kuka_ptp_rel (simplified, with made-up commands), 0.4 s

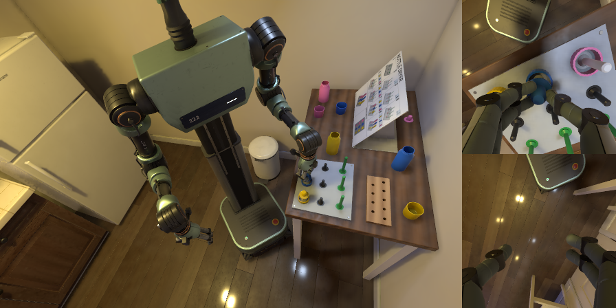R joints -14 11 122 11 -107 -64, 331 -272 157, 0 0 -100, 34 94 0, 72, tips 0 -45 146, 12 44 146, -12 44 146. L joints -27 8 118 7 -91 -69, 271 264 85, 0 0 -100, -30 95 0, 12, tips 0 16 145, 12 -11 146, -12 -13 147. Torso joints 939. Base. Camera 709 -86 994, -63 9 -77, 40 89 -23

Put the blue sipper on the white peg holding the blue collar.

R: GRIP(72.5)
L: GRIP(20.4)
L: SET_thumb({thumb_x 0.0, thumb_y 13.2, thumb_z 3.4})
L: SET_index({index_x 0.0, index_y -10.4, index_z 2.6})
L: SET_middle({middle_x 0.0, middle_y -12.0, middle_z 2.7})
